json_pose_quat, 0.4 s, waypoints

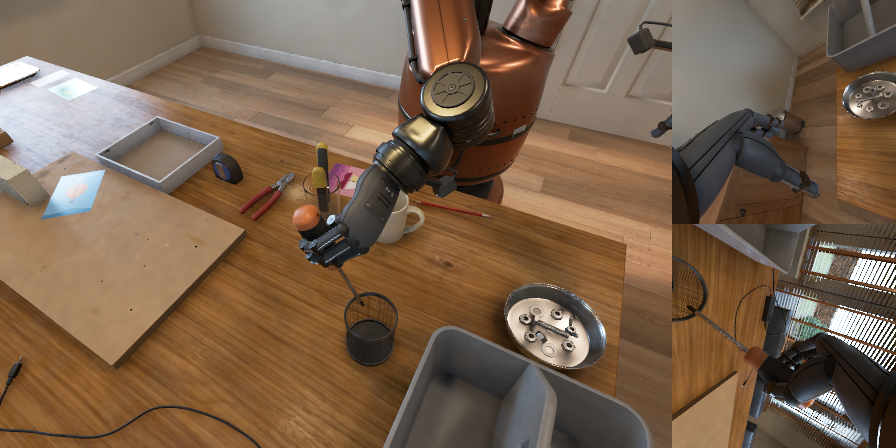R 595 -555 1016, -38 -66 -64, 89 -46 -6, 25, tips 12 19 104, 17 57 105, 3 57 105, -11 56 102. L 594 -27 1032, 0 0 -100, -100 0 0, 81, tips 13 10 103, 18 -89 104, 3 -89 105, -11 -90 102. Camera 881 -596 1359, -67 14 -73, 25 97 -5
{"right": {"position": [0.595, -0.555, 1.016], "rotation": [0.197, 0.768, 0.482, -0.373], "gripper": 0.025, "thumb": [0.012, 0.019, 0.104], "index": [0.017, 0.057, 0.105], "middle": [0.003, 0.057, 0.105], "ring": [-0.011, 0.056, 0.102]}, "left": {"position": [0.594, -0.027, 1.032], "rotation": [0.000, 0.707, -0.707, 0.000], "gripper": 0.081, "thumb": [0.013, 0.010, 0.103], "index": [0.018, -0.089, 0.104], "middle": [0.003, -0.089, 0.105], "ring": [-0.011, -0.090, 0.102]}}

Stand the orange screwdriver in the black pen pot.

{"right": {"position": [0.602, -0.544, 0.966], "gripper": 0.011, "thumb": [0.012, 0.049, 0.092], "index": [0.017, 0.039, 0.099], "middle": [0.003, 0.047, 0.101], "ring": [-0.010, 0.050, 0.101]}}
